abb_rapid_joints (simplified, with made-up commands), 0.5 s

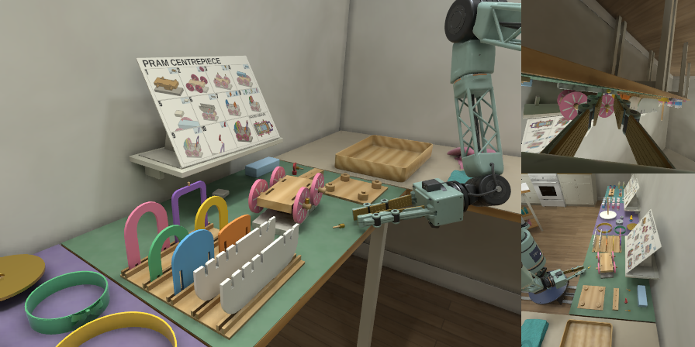R joints 47 76 132 96 81 -28, 592 -117 32, 73 65 -20, -66 75 0, 30. Torso joints 192. Base. Camera 302 731 462, 57 -75 -34, -80 -61 0
MoveAbsJ [47.0,75.8,131.9,96.4,80.6,-28.1], v10, fine, tool0;
g_MoveTo 29.7;
Set_torso [192.2];
Set_base [0.0,0.0,0.0];

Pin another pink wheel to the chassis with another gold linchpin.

MoveAbsJ [42.2,77.3,131.3,101.4,83.7,-28.5], v100, fine, tool0;
